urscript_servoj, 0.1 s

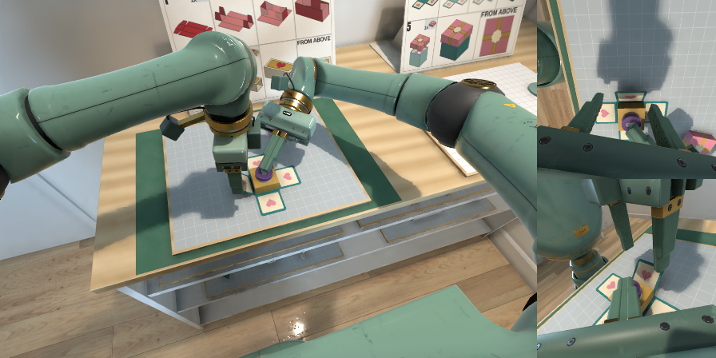R joints 78 31 -84 62 -79 117 -147, 463 -117 58, -63 66 -41, 72 69 0, 0. L joints 90 2 -86 86 118 -114 15, 452 -58 75, 0 0 -100, 96 -27 0, 66. Torso joints 289. Base. Camera 155 -22 464, 55 -18 -82, -31 -95 0
servoj([1.3579, 0.5361, -1.4714, 1.0765, -1.3850, 2.0447, -2.5590]) # right
rq_move(255) # right
servoj([1.5759, 0.0377, -1.4931, 1.4993, 2.0624, -1.9925, 0.2642]) # left
rq_move(101) # left
set_torso([0.289])
set_base([0.000, 0.000, 0.0000])

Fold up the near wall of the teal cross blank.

servoj([1.3569, 0.5369, -1.4741, 1.0758, -1.3891, 2.0422, -2.5609]) # right
servoj([1.5593, 0.0770, -1.4692, 1.6133, 2.0882, -2.0459, 0.0547]) # left
